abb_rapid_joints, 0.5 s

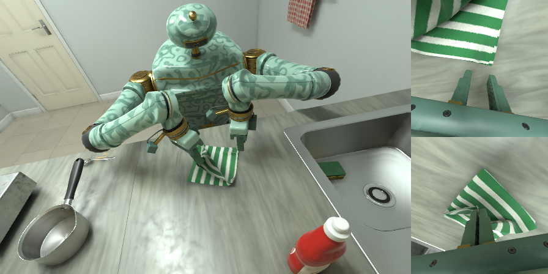R joints 109 28 -63 108 -132 120 91, 557 -59 865, 12 28 -95, -80 -54 -26, 2. L joints 119 27 -75 108 -130 134 -79, 516 89 856, -1 2 -100, -92 39 1, 28. Torso joints 83. Camera 929 -21 1312, -72 -1 -69, 13 98 -14
T_ROB_R: MoveAbsJ [108.8,28.5,-63.2,107.7,-131.8,120.2,91.3], vmax, fine, tool0;
T_ROB_R: g_MoveTo 2.5;
T_ROB_L: MoveAbsJ [118.6,26.9,-75.1,108.3,-129.9,133.9,-79.4], vmax, fine, tool0;
T_ROB_L: g_MoveTo 27.7;
Set_torso [82.7];

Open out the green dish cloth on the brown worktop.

T_ROB_R: MoveAbsJ [105.8,30.7,-59.9,109.1,-133.4,120.4,101.8], vmax, fine, tool0;
T_ROB_R: g_MoveTo 3.2;
T_ROB_L: MoveAbsJ [117.9,23.7,-75.6,106.6,-130.8,132.6,-77.4], vmax, fine, tool0;
